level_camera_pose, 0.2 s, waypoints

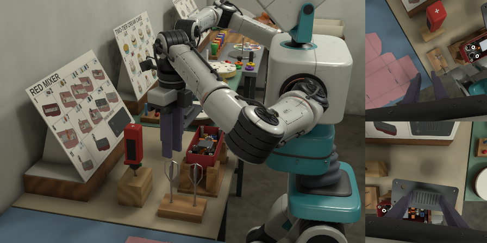R 12 550 1309, -1 100 0, 35 0 94, 79. L -19 501 945, 0 100 0, 55 0 83, 30. Base. Camera 1549, 1 41 91, 100 -1 0
R503637577499600500535500594079 L495625486500600500555500583030 B500500500

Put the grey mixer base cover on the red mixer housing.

R510637565500600500528500596069
